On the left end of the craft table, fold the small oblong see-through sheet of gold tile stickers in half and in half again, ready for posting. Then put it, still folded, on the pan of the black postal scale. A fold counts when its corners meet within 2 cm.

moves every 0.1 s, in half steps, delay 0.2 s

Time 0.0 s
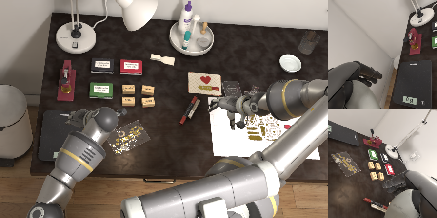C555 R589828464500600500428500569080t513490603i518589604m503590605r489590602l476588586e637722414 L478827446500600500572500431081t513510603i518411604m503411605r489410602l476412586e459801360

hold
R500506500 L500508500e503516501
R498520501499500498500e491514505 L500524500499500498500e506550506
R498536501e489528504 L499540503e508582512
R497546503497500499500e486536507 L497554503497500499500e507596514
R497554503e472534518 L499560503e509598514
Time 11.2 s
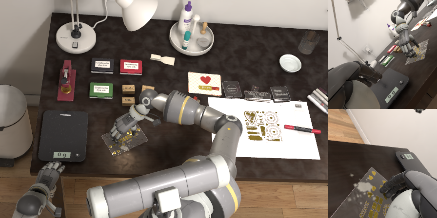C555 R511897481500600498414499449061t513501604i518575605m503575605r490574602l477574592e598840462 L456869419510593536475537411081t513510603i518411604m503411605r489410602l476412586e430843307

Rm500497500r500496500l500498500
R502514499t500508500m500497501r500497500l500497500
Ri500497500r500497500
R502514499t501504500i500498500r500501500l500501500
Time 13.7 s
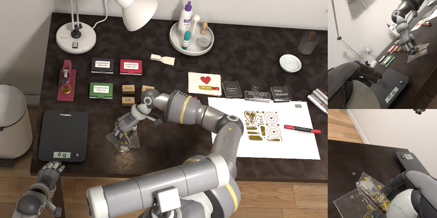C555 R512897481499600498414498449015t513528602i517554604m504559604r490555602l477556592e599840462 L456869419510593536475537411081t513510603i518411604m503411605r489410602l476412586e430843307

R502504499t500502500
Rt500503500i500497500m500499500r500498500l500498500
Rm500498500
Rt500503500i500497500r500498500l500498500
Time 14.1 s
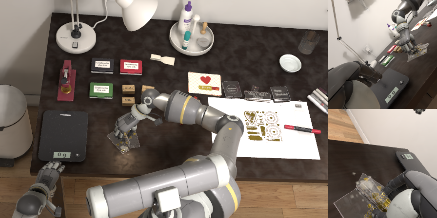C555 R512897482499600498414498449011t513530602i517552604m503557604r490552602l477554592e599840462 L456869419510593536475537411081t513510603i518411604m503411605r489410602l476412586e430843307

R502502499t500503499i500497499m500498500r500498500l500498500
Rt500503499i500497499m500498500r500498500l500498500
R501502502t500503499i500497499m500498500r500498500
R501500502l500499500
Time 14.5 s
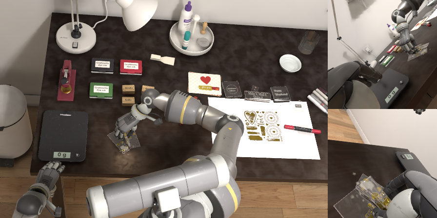C555 R513897481500600498414499449006t513533602i517549604m504554604r490550602l477552592e599840462 L456869419510593536475537411081t513510603i518411604m503411605r489410602l476412586e430843307

R500500500
R500500500t500502500m500499500l500499500
Ri500498500
Rt500502500r500499500
Rt500503500i500497500m500499500l500499500
R500500500499502498500t500503499r500498500l500498500
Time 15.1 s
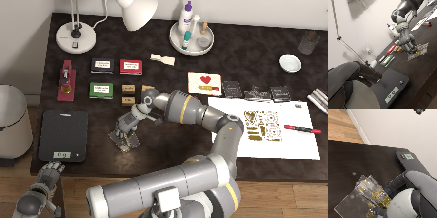C555 R513897482500600498414499449003t514534602i518548604m504552604r490548602l477550592e599840462 L456869419510593536475537411081t513510603i518411604m503411605r489410602l476412586e430843307

R501488497506512494500i500496499m500498500
R501474496512524487500t500504499m500498500r500498500l500498500
R501466496511530483500t500503499
R501468496507530483500
R501472496504530482500t500503499i500496499m500499500r500498500e501478508
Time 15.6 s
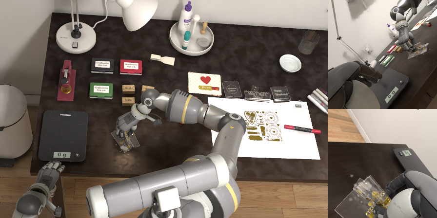C555 R513892481509600504408509463001t514536602i518547604m504550604r490547602l476547592e601836463 L456869419510593536475537411081t513510603i518411604m503411605r489410602l476412586e430843307

R501472497504530482500
R501476497504530482500
R501482497502530482500t500504499m500499500l500499500
R501484497500530483500
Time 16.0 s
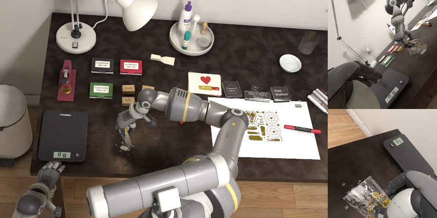C555 R514886480523597504404524485000t514535602i518547605m504549604r490545603l476547592e600832464 L456869419510593536475537411081t513510603i518411604m503411605r489410602l476412586e430843307

R501486497500530481500i499496499
R501492497500530481500t500504499r500499500
R500496500500530481500l501499500
R502500499498530482500t500505499i500495499m500499500r500498500
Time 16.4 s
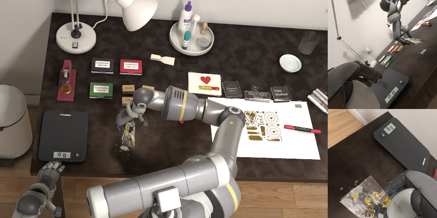C555 R515883480537593497407537508000t513535603i517547605m504549604r490545603l476546592e596833466 L456869419510593536475537411081t513510603i518411604m503411605r489410602l476412586e430843307

R502500499496530482500t500505498i500495498
R502502499493530481500i500494498l500499500
R500502500493528481500t500506498m500499500r500498499l500499500
R502502499494528483500
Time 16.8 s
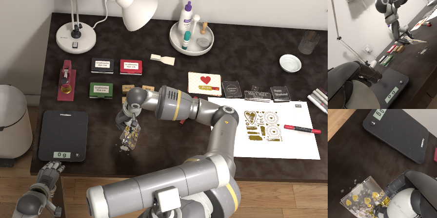C555 R515882479546588486416548525000t513536603i518547605m504548604r490544603l477545592e591834467 L456869419510593536475537411081t513510603i518411604m503411605r489410602l476412586e430843307

R503502501492530484500
R503502501492530484500l500499500
R504502499490530484500
R504502501488530485500
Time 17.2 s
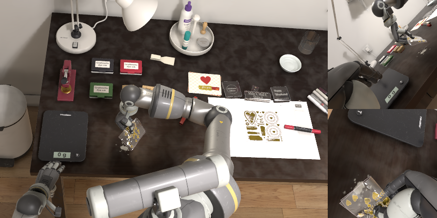C555 R516883479553579468433562541000t513536603i518547605m504547604r489543602l477544592e586836467 L456869419510593536475537411081t513510603i518411604m503411605r489410602l476412586e430843307

R505502502488528485500m500499500
R504502501488528485500
R504502501489528487500
R503502501494518494500t500506498i499494498
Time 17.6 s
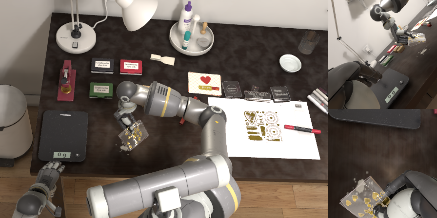C555 R517883478552570451449571548000t513536603i518547605m504547605r489543602l477544592e582837468 L456869419510593536475537411081t513510603i518411604m503411605r489410602l476412586e430843307

hold
hold
R494514506
R488528515t500505498i500494498
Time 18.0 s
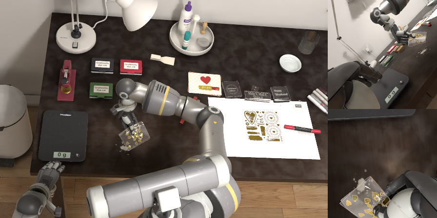C555 R517883478549566443457575550000t513536603i517547605m504547605r489543602l477544592e581837467 L456869419510593536475537411081t513510603i518411604m503411605r489410602l476412586e430843307

R483532519503500501500t500504499
R483530519506500504500i500495499
R484528516512500511500t500503499r500499500e500502500
R486526515515500514500l500499500
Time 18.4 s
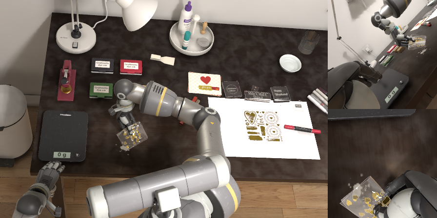C555 R514888481549567444456574551000t513536603i517547605m504547605r489543602l477544592e577840467 L456869419510593536475537411081t513510603i518411604m503411605r489410602l476412586e430843307

R490520514519500519500t500504499i500495498r500498500
R493518509524500521500
R498514505527500522500
R498510501524500521500
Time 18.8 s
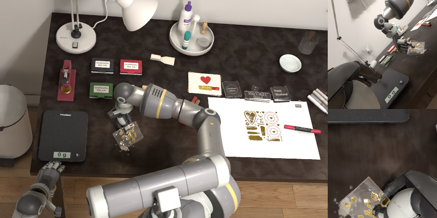C555 R511895485539581455447559561000t513535604i518546606m504546605r489542603l477543592e582840466 L456869419510593536475537411081t513510603i518411604m503411605r489410602l476412586e430843307

R498506501515500514500
hold
hold
hold
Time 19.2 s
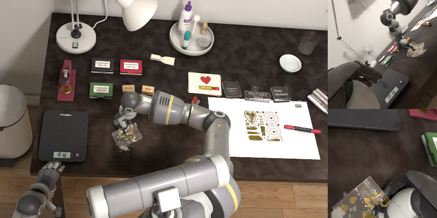C555 R511896486530589466442545567000t513535604i518546606m504546605r489542603l477543592e588840465 L456869419510593536475537411081t513510603i518411604m503411605r489410602l476412586e430843307

R503502497510500511500
R505504496522500520500
R505504496527500522500t500503499i500497499r500501500l500501500
R501508497528500524500t500499500i500500499m500501501r500504500l500504500
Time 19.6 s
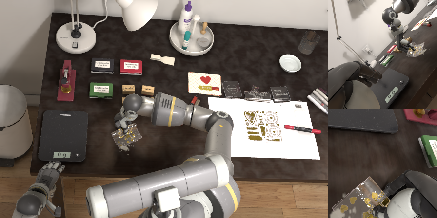C555 R511897486521595476438532572000t513534604i518546606m504546605r489542603l477543592e593840464 L456869419510593536475537411081t513510603i518411604m503411605r489410602l476412586e430843307

R502510499528500524500t499495501i500503500m500503501r500507500l500508500
R502510499528500524500t499498500i500503500m500502500r501505499l500506500
R500508500524500521500t499495500i500507501m500505501r500507499l500507500
R500508500519500519500t499498500i500505501m500503501r500502500l500502500
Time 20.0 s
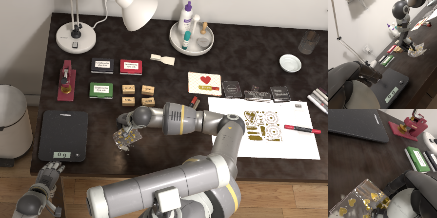C555 R510897486503600497434504575005t513530605i518547605m504548605r490548602l477550592e602839461 L456869419510593536475537411081t513510603i518411604m503411605r489410602l476412586e430843307

R499508503516500516500t500495499i499506500m500504500r500504500l500504500
R498508505512500511500t500498500i500501500m500501500r500501500l500501500
R498508505512502509500t500495500i500503500m500504500r500504500l500505500
R499506504512502509500i500501500m500502500l500503500
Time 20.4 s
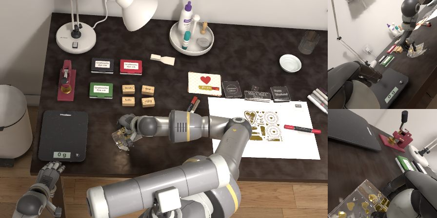C555 R510897487493600507434490575014t512526604i517553605m504552605r489552602l477554592e605839459 L456869419510593536475537411081t513510603i518411604m503411605r489410602l476412586e430843307

R501506502515500512500t501492500i500504500m500505500r500506500l500506500e511502494
R501504502519500517500t501495500i500501500m500502500r500502500l500502500
R502504499522500520500t501492500i500504500m500505500r500504500l500504500
R503504497524500519500t501491500i500504500m500505500r500504500l500504500
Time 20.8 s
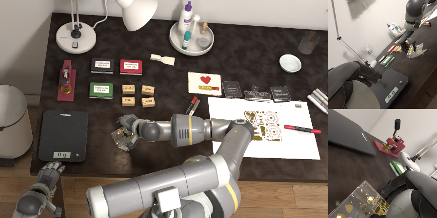C555 R509896488484597518436476573022t512521604i518557606m504556605r489557602l477559592e608840457 L456869419510593536475537411081t513510603i518411604m503411605r489410602l476412586e429843307

R503504497524500521500m500504500
R504504494524500521500i500501500m500501500r500501500l500501500
R506506494524502521500t501494502
R504506494522502520500
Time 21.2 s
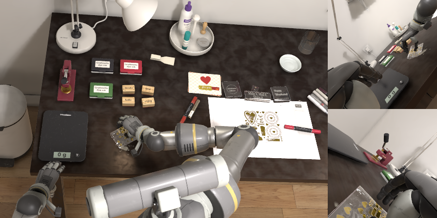C555 R509895487468587537443451566029t513519603i518560606m504560606r489560602l477562592e612843453 L456869419510593536475537411081t513510603i518411604m503411605r489410602l476412586e429843307

R503508497513500512500
R502508499
hold
hold
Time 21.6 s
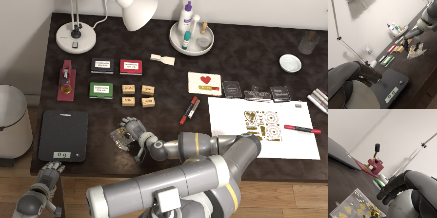C555 R510895487461581544447442561027t513520604i518560606m504560605r489560602l477562592e614847449 L456869419510593536475537411081t513510603i518411604m503411605r489410602l476412586e429843307

R500510500500506500500t500496501i500498500m500498500r500498500l500499500
R502510499500510500500t500501501i500496500m500496500r500497500l500496500
R502510499500512500500t500500501i500499500m500499500r500497500
R502510499500512500500t501502500i500496499m500498499r500494500l500494500
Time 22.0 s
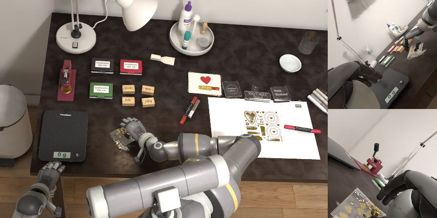C555 R510895486463581545449442563023t512522604i518558606m504558605r489558602l477561592e614848448 L456869419510593536475537411081t513510603i518411604m503411605r489410602l476412586e429843307

R502508499500512500500t501506499i500493499m500496499r500493500l500493500
R502508499497512499500t501505499i500493499
R499506503487506492500t501508497i500494498m500496499
R498502505476500485500t501508497i500494498m500496499r500497500l500497500e490474527
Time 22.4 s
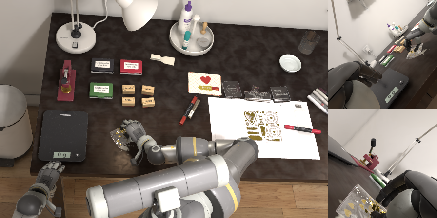C555 R511897486468583546454444569008t513531602i518551605m504554604r489551602l476552592e613852446 L456869419510593536475537411081t513510603i518411604m503411605r489410602l476412586e429843307

R498502505473498484500t499494503i500503501m500499501r500503500l500503500
R498504505473500484500t499494503i500503502m500501501r500499500l501500500
R498504505473500484500t500501500i500499500m500499500r500498500l501498500
R499506504473500484500t500505498i500494498m500497499r500495500l500495500
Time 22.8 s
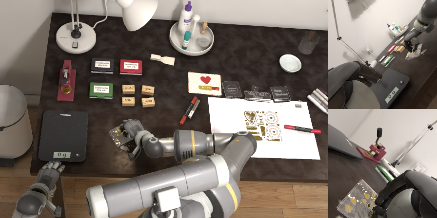C555 R510897486477592531449461577006t513532603i518551605m504552605r489551602l477553592e610847452 L456869419510593536475537411081t513510603i518411604m503411605r489410602l476412586e429843307

R499506504474500486500t500501500i500496499m500498500
R498504505474498486500t499497501i500500501
R498506505474498486500t499495502i500502501m500501500
R498508505474500486500t499495502m500501500
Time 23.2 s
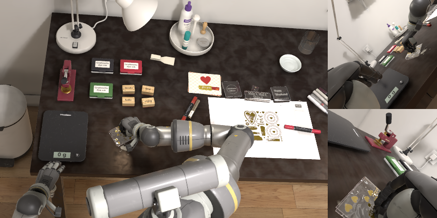C555 R510898487489599509445486582000t514535602i518547604m504550604r489546602l477548592e607843456 L456869419510593536475537411081t513510603i518411604m503411605r489410602l476412586e430843307

R497508503484500491500t499494502i500503501m500502501r500502500l500502500
R497510503494500496500t499492502i500505501m500503501r500505500l500505500
R497510503497500499500t499488503i500510502m500507502r500508500l500508500
R498512505t499491502i500507501m500505502l500505500
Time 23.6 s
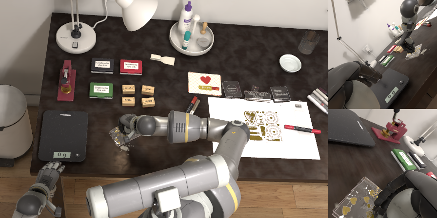C555 R510898488494600500444497583002t513533602i517547604m504549603r489549602l477551592e604842458 L456869419510593536475537411081t513510603i518411604m503411605r489410602l476412586e430843307

R498512505t499486503i500512502m500509503r500508500l500506499
R498512505i500510502m499507503r500504501l500502499
R498512505497500499500t500482502i501514502m499512502r500507501l500504500
R498514505t500478502i501516501m499515502r500510500l500506500
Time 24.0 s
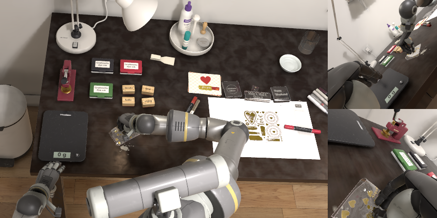C555 R509897489494600499444497583011t513529603i517554605m503552604r490556602l476557591e603843458 L456869419510593536475537411081t513510603i518411604m503411605r489410602l476412586e430843307

Rt500476501i501516500m500517502r500512500l500507500
Rt500477501i500513500m500515502
Rt500478500i500504500m500512501r500501500
Rt500490501m500506501l501500500
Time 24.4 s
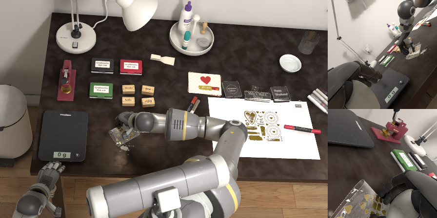C555 R509897489494600498444498583038t513517604i518571605m503565605r490568602l476564592e602843459 L456869419510593536475537411081t513510603i518411604m503411605r489410602l476412586e430843307

Rt500508500i500495500m500496500r500494500l500498500
Rt501519499i499493500m500492500r500495500l500498500
Rt501522497i499492499m500491499r500496500
hold
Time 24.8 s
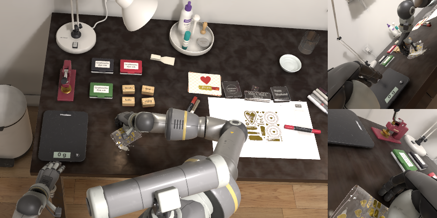C555 R509897489494600498444499583038t512515604i518567605m503566605r490563602l477563592e602843459 L456869419510593536475537411081t513510603i518411604m503411605r489410602l476412586e430843307

Rr500498500l500499500
Rt500502500i500499500m500495500r500498500l500498500
Rt500498501i500500501m500496501r500497500
Rt499496502i500501501l500498500
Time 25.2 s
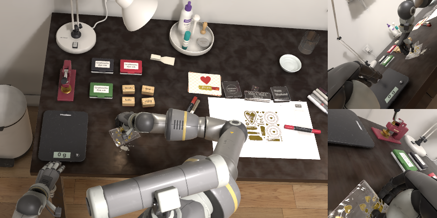C555 R508897489494600499444498583021t514529602i517563605m503563604r490561602l477562592e602843459 L456869419510593536475537411081t513510603i518411604m503411605r489410602l476412586e430843307

Rt499496501
Rt499496501r500498500l500498500
Rt499496501
Rt499496501
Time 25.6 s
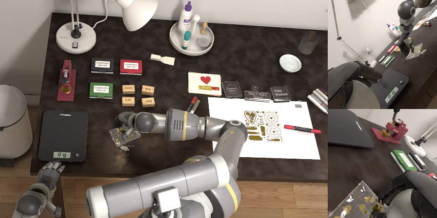C555 R508897490494600499444497583023t513527603i517563605m503562605r490557602l476559592e602843458 L456869419510593536475537411081t513510603i518411604m503411605r489410602l476412586e430843307

Ri500501500
R503512497502502499500t499495501
R501506497513502506500t499492502i500502500m500499501r500503500l500503500
R502502499521502512500t499488502m500503501r500507500l500507500e516500490
R503500497524500515500t500486501m500506500r500509500l501508500
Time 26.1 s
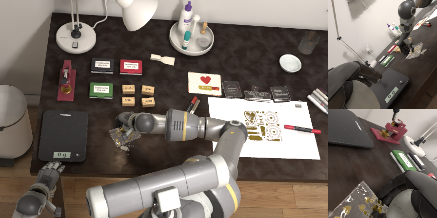C555 R508897489492600503445493583023t513526603i517564605m503561605r490558602l476559592e603843458 L456869419510593536475537411081t513510603i518411604m503411605r489410602l476412586e430843307

R504500494526500514500t499491501i500497500m500501500r500503500l501503500
R505502490529502515500t500491501i500498500m500500499r500501500l500501500
R506502487531504517500t499497501i500498500m500497500r500497500l500497500
R508504487531510517500i500498500r500498500l500498500
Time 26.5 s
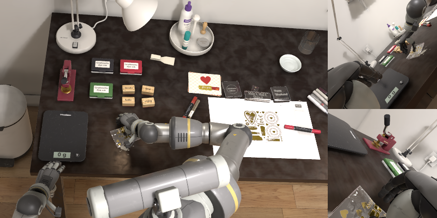C555 R509896489482596523447471580032t513519604i517563605m503564605r489564602l477566592e607845455 L456869419510593536475537411081t513510603i518411604m503411605r489410602l476412586e430843307

R507504489528518513500t500499500i500497500m500498500r500498500l500498500
R506506492520526510500t500497501i501498500
R504506494515530507500t500498501i501498500m500498500r500498500l500498500
R503504497512532504500t500501500i500498500r500495500l500495500
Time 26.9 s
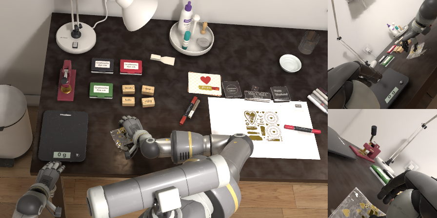C555 R510895488479587545463450578026t513523604i518561605m503561605r490562602l477563592e608853448 L456869419510593536475537411081t513510603i518411604m503411605r489410602l476412586e430843307

R502504499510534503500t500505499i500495499m500497499r500493500l500493500e465546478
R501504497511534502500t499496501i500499500m500498500r500499500l500499500
R503502497511532502500t499496501i500499500m500498500r500501500l500501500
R502502495511532502500t499494501
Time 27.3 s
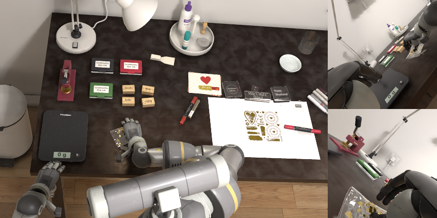C555 R511895488490582556484443581020t513526604i518558605m503559605r490557602l477559592e600863443 L456869419510593536475537411081t513510603i518411604m503411605r489410602l476412586e430843307

R501504497509530501500t499493501i500501500m500501500r500501500l500501500
R500504500500526500500t499493501i500501500m500501500l500501500
R501504502490518501500t500495501i500499500m500499500r500499500l501500500 L500502500
R501504504478508504500t500495501l500499500
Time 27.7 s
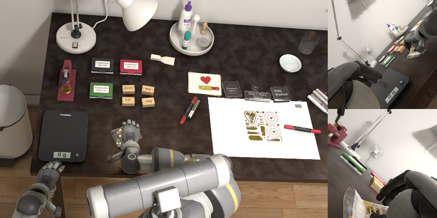C555 R512895487500580560500440580021t513525604i518558605m503559605r489559602l477560592e592870439 L456869419510593536475537411081t513510603i518411604m503411605r489410602l476412586e430843307

R502506506470500504500t500494501e502492512
R502506506467498503500t500493502
R502508506469500502500t499492502
R502508506469500502500t499491502
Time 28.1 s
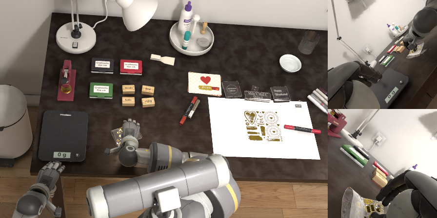C555 R512896488500591542504458591019t513526603i518557605m503557605r490558602l477559592e591869440 L456869419510593536475537411081t513510603i518411604m503411605r489410602l476412586e430843307

R502510506469498502500t499490502
R500512506470498504500t499489502
R502512506470500504500t499488502
R501514504469500502500t499487502
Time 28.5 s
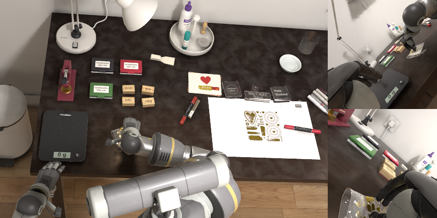C555 R512896488497598521504479598018t513526604i518557605m503557605r490558602l477559592e591868442 L456869419510593536475537411081t513510603i518411604m503411605r489410602l476412586e430843307

R501514504473500501500t499484501i500502500m500503500r500502500l500502500
R501514502484500502500t499484501e498494507
R501514502t499484501
R501514504t500485500i500504500m500504500r500503500l500503500
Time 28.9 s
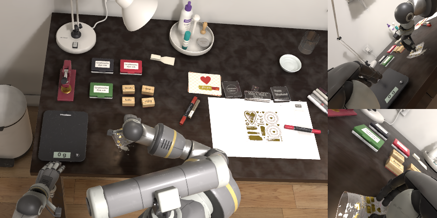C555 R512897489494600503504498600025t512520604i518558605m503558605r489559602l477561592e590867444 L456869419510593536475537411081t513510603i518411604m503411605r489410602l476412586e430843307

Rt500486500m500505501r500503500
R501514502499500498500t500485500i500504500m500507501r500505500l500504500
R501514504i500503500m500506501l500503500
Rt500488500i500504500m500507500r500504500l500504500
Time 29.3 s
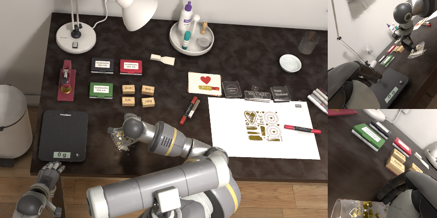C555 R512897490495600502504498600038t512512604i518562605m503562605r490562602l477564592e590866445 L456869419510593536475537411081t513510603i518411604m503411605r489410602l476412586e430843307

R501514502500500500500i500504500m500506500r500504500l500504500
R501514504t501493499i500504500m500507500r500504500l500504500
R501512504t501494499i500505500m500508500r500505500l500505500
R501512504t501497500m500508501
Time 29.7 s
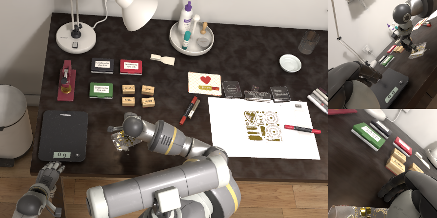C555 R512897491495600501504499600052t512502604i518567605m503567604r489567602l476569592e590866445 L456869419510593536475537411081t513510603i518411604m503411605r489410602l476412586e430843307

R501512504t501500500i500502500
R501512504t501502500m500506501
Rt501504500
Rt501506501m500505502
Rt501507501
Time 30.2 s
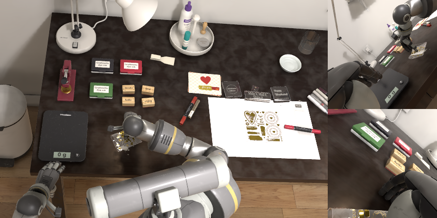C555 R512897492495600501504499600057t513501604i518570605m503572604r489571602l476572592e590866445 L456869419510593536475537411081t513510603i518411604m503411605r489410602l476412586e430843307

R501512502t501508501
Rt501509501
R500512500502500499500t500506500i500504500m500508501r500504500l500503500
R501508496512500498500
R499502492525500498500m500508501
